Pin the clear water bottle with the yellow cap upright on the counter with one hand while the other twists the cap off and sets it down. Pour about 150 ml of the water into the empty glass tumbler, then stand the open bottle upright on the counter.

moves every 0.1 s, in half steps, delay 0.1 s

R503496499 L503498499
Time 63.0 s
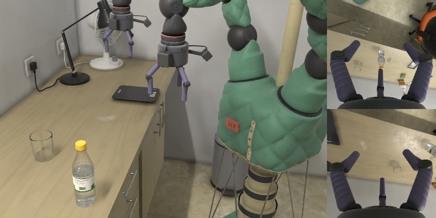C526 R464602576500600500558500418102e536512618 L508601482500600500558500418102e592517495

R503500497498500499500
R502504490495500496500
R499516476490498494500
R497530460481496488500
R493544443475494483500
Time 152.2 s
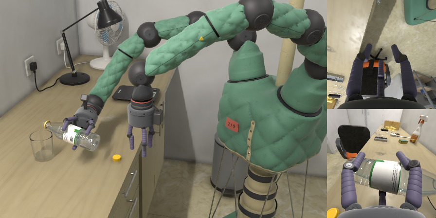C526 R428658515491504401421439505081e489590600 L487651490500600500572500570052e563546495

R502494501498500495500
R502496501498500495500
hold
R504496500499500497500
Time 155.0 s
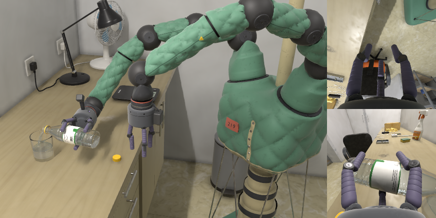C526 R428657515491499400413452508081e489593600 L487651490500600500572500570052e563546495

hold
hold
hold
hold
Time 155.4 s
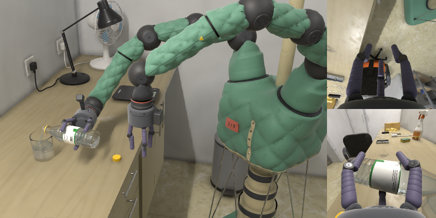C526 R428657515491499400413452508081e489593600 L487651490500600500572500570052e563546495

R504496500503500508500
R504496500507500516500
R507496499510500528500
R507496499514500538500
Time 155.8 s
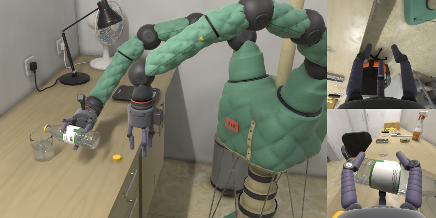C526 R428657515491501400415448507081e489593600 L487651490500600500572500570052e563546495

R508498497517500544500
R510498498518500546500
R508498497516500541500
R507498499512500533500
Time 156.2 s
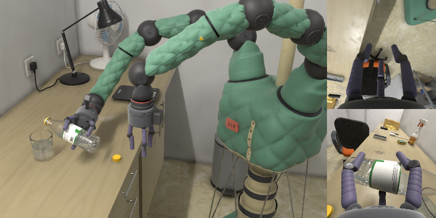C526 R428658515490508401431428502081e489589600 L487651490500600500572500570052e563546495

R504496500509500521500
R504496500
hold
hold
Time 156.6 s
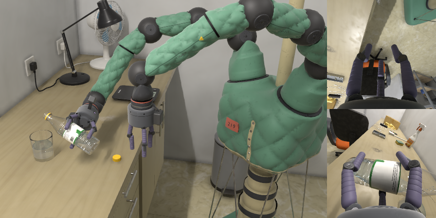C526 R429658515488511401440420498081e490586600 L487651490500600500572500570052e563546495

hold
hold
hold
hold
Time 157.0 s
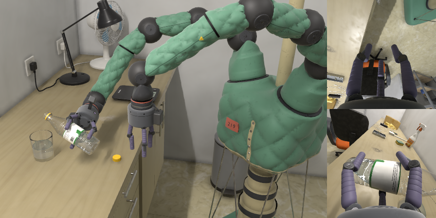C526 R429658515488511401440420498081e490586600 L487651490500600500572500570052e563546495

R504496500
hold
hold
R503496499
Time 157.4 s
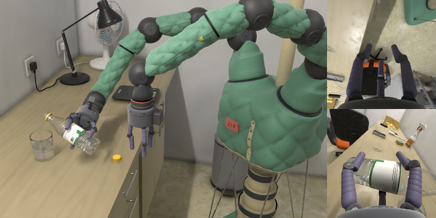C526 R429658515488511401440420498081e490586600 L487651490500600500572500570052e563546495

hold
hold
hold
R504496500500500504500
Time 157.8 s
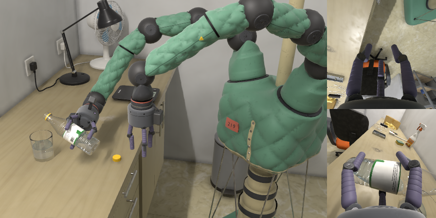C526 R429658515488511401440420498081e490586600 L487651490500600500572500570052e563546495

R504496500501500507500
R504500500505500515500
R504502500508500523500
R504504500511500531500
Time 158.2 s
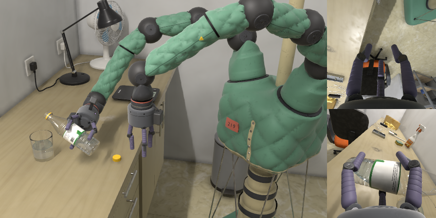C526 R429659515488512401444417497081e490586600 L487651490500600500572500570052e563546495

R504506500513500538500
R504506500516500541500
R504508500517500544500
R504508500517500544500
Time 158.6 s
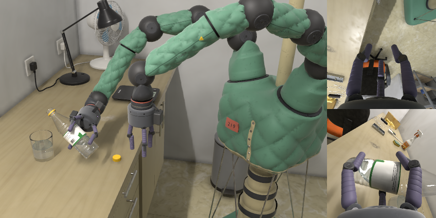C526 R429661515484517403466407489081e491584600 L487651490500600500572500570052e563546495

R504508500515500543500
R504508500516500541500
R505508498516500541500
R504508500516500541500e498496495
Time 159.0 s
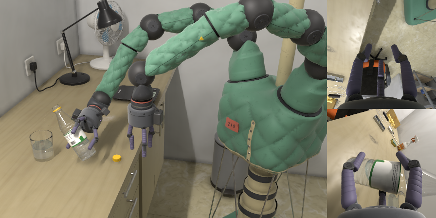C526 R429663515479522405490402480081e492582600 L487651490500600500572500570052e563546495

R505510498516500541500
R503512499515500543500
R503516499515500543500
R504520500515500543500
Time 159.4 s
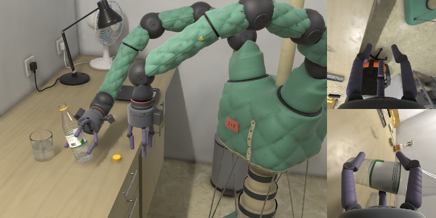C526 R430666514474524406511405472081e492581599 L487651490500600500572500570052e563546495

R502520501516500541500
R502524501513500536500
R502524501511500531500
R503522499509500521500
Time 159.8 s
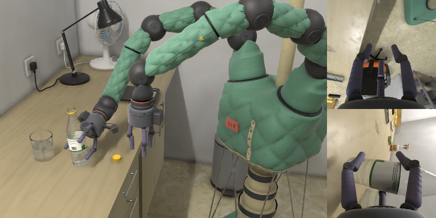C526 R430670514469525408533412465081e493583598 L487651490500600500572500570052e563546495

R504518500505500513500
R503510499
R502504501
hold
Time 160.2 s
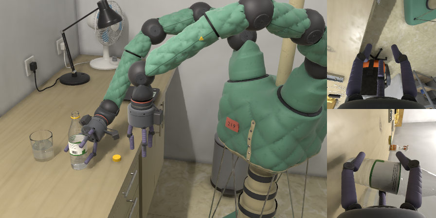C526 R430674514467525409539416462081e493586598 L487651490500600500572500570052e563546495

hold
hold
R504498500499500502520
hold
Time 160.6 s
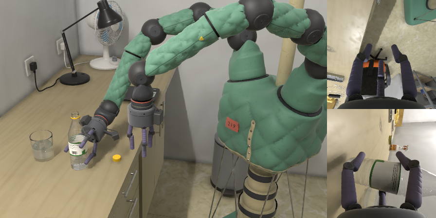C526 R429674514467525409539416462081e493587598 L487651490500600500572500570052e563546495

hold
hold
hold
hold
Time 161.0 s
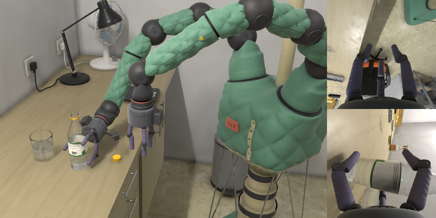C526 R430674514467525409540416463102e493587597 L487651490500600500572500570052e563546495

R503496503
R507496509
R512494524
R519492543
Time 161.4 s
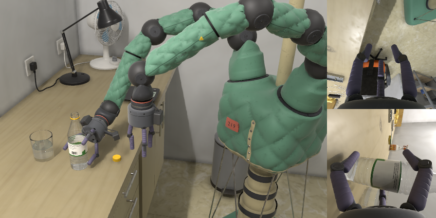C526 R430674515467525409540416463102e493587598 L487651490500600500572500570052e563546495

R525486565
R531478582
R536470591
R538464591
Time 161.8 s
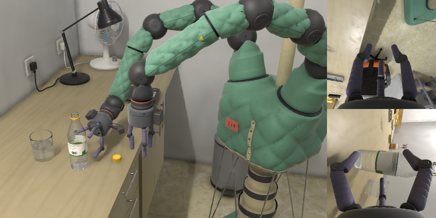C526 R435672528466525409539416462102e495581607 L487651490500600500572500570052e563546495

R533464578
R524470557
R516480535
R508488516
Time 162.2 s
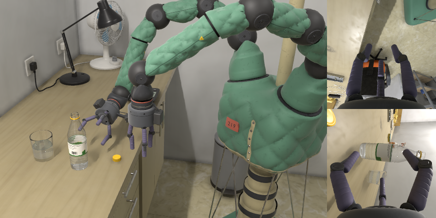C526 R439667539466525409540416462102e497576614 L487651490500600500572500570052e563546495

hold
hold
hold
hold
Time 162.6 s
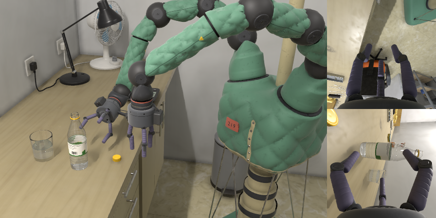C526 R439667540467525409540416463102e497574615 L487651490500600500572500570052e563546495

hold
hold
hold
hold
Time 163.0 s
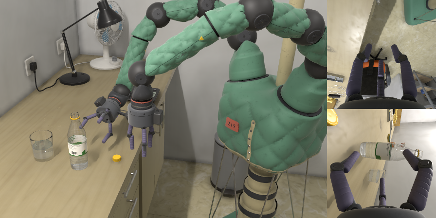C526 R439667540467525409540416463102e497574615 L487651490500600500572500570052e563546495

hold
hold
hold
hold
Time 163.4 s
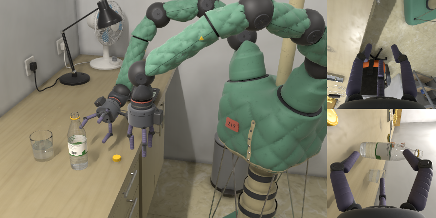C526 R439667540467525409540416463102e497574615 L487651490500600500572500570052e563546495

hold
hold
hold
hold
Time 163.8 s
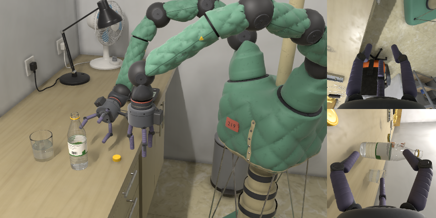C526 R439667540467525409540416463102e497574615 L487651490500600500572500570052e563546495

done
